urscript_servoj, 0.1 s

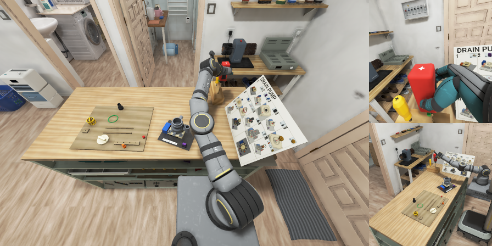R joints -28 82 -100 43 52 57 111, 737 -85 234, 77 -13 -63, -18 -98 -2, 36, tips 7 14 104, 20 61 105, 5 64 106. Torso joints 591. Base. Head 0 53. Camera 15 159 675, 60 0 -80, 0 -100 0
servoj([-0.4952, 1.4281, -1.7474, 0.7565, 0.9134, 0.9988, 1.9404])
rq_move(141)
set_thumb([0.007, 0.014, 0.104])
set_index([0.020, 0.061, 0.105])
set_middle([0.005, 0.064, 0.106])
set_torso([0.591])
set_base([0.000, 0.000, 0.0000])
set_head([-0.0011, 0.9236])

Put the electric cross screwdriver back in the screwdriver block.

servoj([-0.5041, 1.4344, -1.7436, 0.7739, 0.9146, 0.9886, 1.9381])
rq_move(189)
set_thumb([0.013, 0.044, 0.095])
set_index([0.019, 0.047, 0.102])
set_middle([0.005, 0.048, 0.102])
set_head([0.0012, 0.9238])
